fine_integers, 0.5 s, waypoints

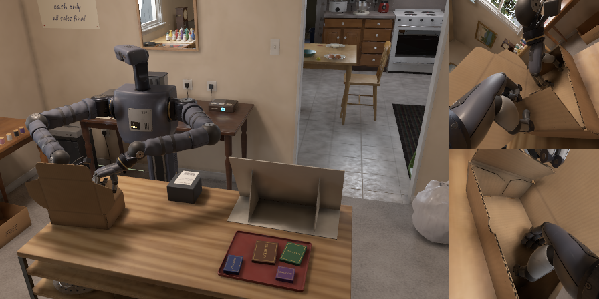R 612 -93 17, 0 0 -100, 75 66 0, 47, tips 14 14 124, 20 76 125, 4 76 125, -13 77 121, -28 80 110. L 626 36 122, 34 -19 -92, -32 90 -30, 7, tips 16 -21 106, 21 -42 64, 7 -44 74, -10 -40 66, -21 -39 60. Base. Camera 1845 808 945, -88 -20 -43, -21 98 -3
61184,-9343,1688,12842,28629,38,4702,1385,1440,12384,2030,7648,12481,370,7635,12455,-1288,7729,12129,-2779,7981,10963,62578,3597,12152,-5289,27653,-3611,671,1615,-2091,10616,2095,-4153,6373,655,-4371,7444,-1002,-4048,6640,-2144,-3894,5974,0,0,0

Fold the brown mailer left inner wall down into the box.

61132,-9571,-627,12843,28671,-16,3207,1581,2232,12386,2065,7359,12486,372,7646,12455,-1286,7734,12125,-2786,7996,10962,63084,649,8845,-5579,28045,-1784,630,1663,-2085,10603,2098,-4154,6364,657,-4375,7370,-1006,-4061,6648,-2074,-3941,5993,0,0,-3
